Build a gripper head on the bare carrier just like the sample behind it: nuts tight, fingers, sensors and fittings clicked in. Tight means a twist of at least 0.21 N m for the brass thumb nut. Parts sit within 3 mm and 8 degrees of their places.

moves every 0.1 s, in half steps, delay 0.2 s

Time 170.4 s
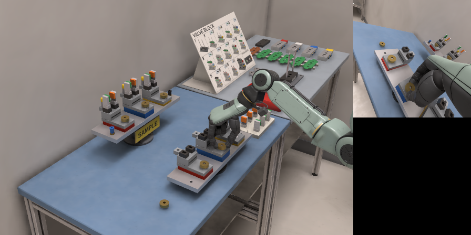C530 R540703552499600500401499510009t514536647i522575649m508554576r487552568e626666491

hold
R502498499502498499500t514531489i504472489
R502500499502488499500t505511497i501490497
R500500500500476500500t500499500i499500500
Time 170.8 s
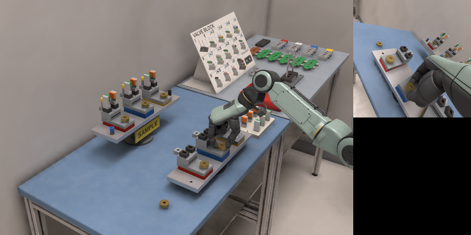C530 R540703552499600500401499513009t514536648i522575649m508554576r487552568e627666490

R502500499499470498500i499501500
R500500500499470498500t499500500
R500498500500478500500t499500500i500500499
R500494500500486500500t500498499i500502499
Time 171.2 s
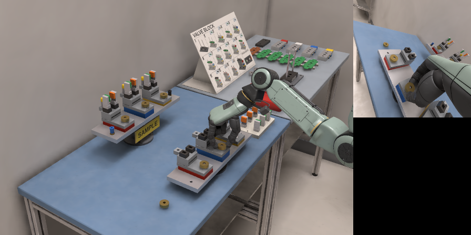C530 R540703552500600500400500497012t515534648i522578650m508554576r487552568e624666493

R502480499t502493500i499507500m500499504r500498503
R500468496499500498500t504488500i498512500m500499508r500497507
R494470476499512498500t504491501i498509501m500498509r500497508
R487478453500524500500t503496501i499504500m500500507r500498507
